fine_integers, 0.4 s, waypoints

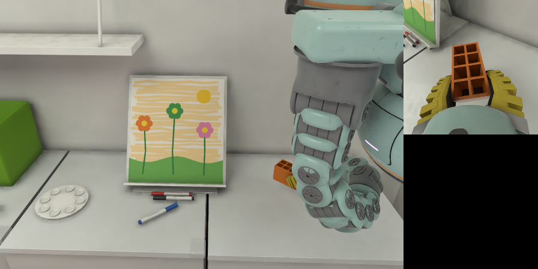R 168 -319 94, 58 -58 -58, -69 -72 4, 50. Camera 461 531 723, 2 -87 -49, -100 -3 0
16849,-31921,9407,23290,-9055,11870,4978

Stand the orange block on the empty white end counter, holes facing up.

13511,-31158,4659,21824,-10962,11073,4015
